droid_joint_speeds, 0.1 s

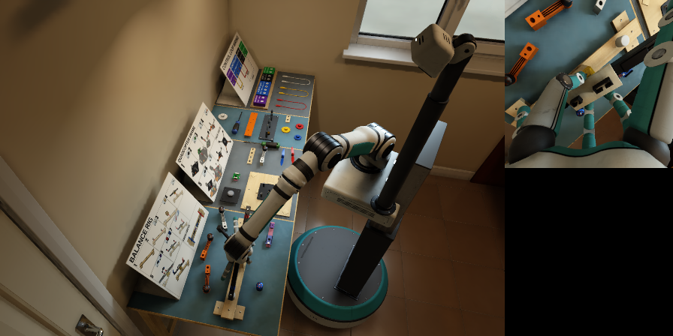R joints -69 58 71 -21 67 -120, 350 531 143, 23 -35 -91, -93 -36 -9, 39, tips 0 -21 151, 117 -38 125, 18 25 149, -17 25 148, -112 -36 129. Torso joints 780. Base. Camera -18 1058 1378, 33 -56 -76, -86 -52 1

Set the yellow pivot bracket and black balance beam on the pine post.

[0.00, 0.00, 0.00, 0.00, 0.00, 0.00, 0.68, 0.000, -0.173, 0.016, -0.037, 0.011, 0.035, 0.057, 0.089, 0.014, -0.056, 0.090, 0.013, 0.005, -0.001, 0.010, 0.000, 0.000, 0.000, 0.00]
